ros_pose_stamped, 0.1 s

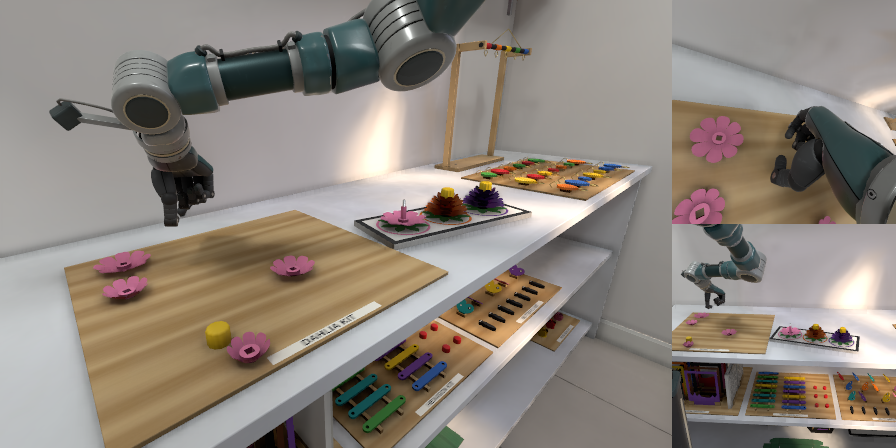R 613 -130 72, 2 3 -100, 69 -72 -1, 16, tips 17 25 106, 17 69 107, 6 43 74, -10 41 66, -21 39 60. Base. Camera 100 158 261, 54 -77 -35, -82 -57 -2
pose: {position: {x: 0.6132, y: -0.1297, z: 0.0720}, orientation: {x: -0.928, y: -0.373, z: -0.013, w: 0.010}}
gripper: {position: 0.0165}
thumb: {thumb_x: 0.0169, thumb_y: 0.0248, thumb_z: 0.1064}
index: {index_x: 0.0172, index_y: 0.0691, index_z: 0.1075}
middle: {middle_x: 0.0062, middle_y: 0.0434, middle_z: 0.0739}
ring: {ring_x: -0.0097, ring_y: 0.0406, ring_z: 0.0655}
little: {little_x: -0.0212, little_y: 0.0391, little_z: 0.0595}
base: {forward: 0.0000, left: 0.0000, turn_left: 0.000}

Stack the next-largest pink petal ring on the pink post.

pose: {position: {x: 0.6361, y: -0.0995, z: 0.0647}, orientation: {x: -0.926, y: -0.377, z: -0.010, w: 0.003}}
gripper: {position: 0.0169}
thumb: {thumb_x: 0.0168, thumb_y: 0.0246, thumb_z: 0.1066}
index: {index_x: 0.0164, index_y: 0.0694, index_z: 0.1080}
middle: {middle_x: 0.0063, middle_y: 0.0434, middle_z: 0.0733}
ring: {ring_x: -0.0099, ring_y: 0.0406, ring_z: 0.0652}
little: {little_x: -0.0212, little_y: 0.0393, little_z: 0.0593}
